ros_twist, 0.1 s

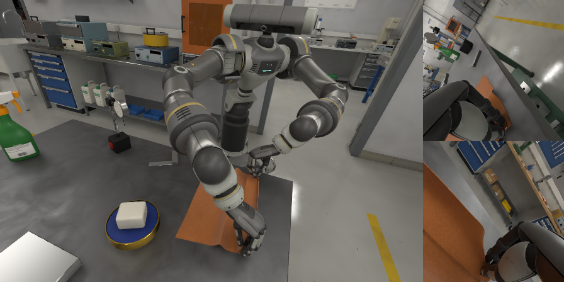R 761 -408 25, 18 -14 -97, 66 75 1, 0, tips 14 31 105, 18 43 106, 4 42 107, -11 39 102, -24 40 92. L 567 -248 24, 17 -20 -96, 65 75 -4, 0, tips 11 -30 105, 18 -41 105, 2 -40 107, -10 -38 102, -23 -40 92. Camera 953 -603 453, -76 37 -53, 40 91 6

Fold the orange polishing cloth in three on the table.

right_twist: {linear: {x: 0.019, y: 0.024, z: 0.001}, angular: {x: 0.00, y: 0.00, z: 0.00}}
right_gripper: {position: 0.000}
right_thumb: {thumb_x: 0.000, thumb_y: 0.000, thumb_z: 0.000}
right_index: {index_x: 0.000, index_y: 0.000, index_z: 0.000}
right_middle: {middle_x: 0.000, middle_y: 0.000, middle_z: 0.000}
right_ring: {ring_x: 0.000, ring_y: 0.000, ring_z: 0.000}
right_little: {little_x: 0.000, little_y: 0.000, little_z: 0.000}
left_twist: {linear: {x: 0.019, y: 0.026, z: 0.005}, angular: {x: 0.00, y: 0.00, z: 0.00}}
left_gripper: {position: 0.000}
left_thumb: {thumb_x: 0.000, thumb_y: 0.000, thumb_z: 0.000}
left_index: {index_x: 0.000, index_y: 0.000, index_z: 0.000}
left_middle: {middle_x: 0.000, middle_y: 0.000, middle_z: 0.000}
left_ring: {ring_x: 0.000, ring_y: 0.000, ring_z: 0.000}
left_little: {little_x: 0.000, little_y: 0.000, little_z: 0.000}
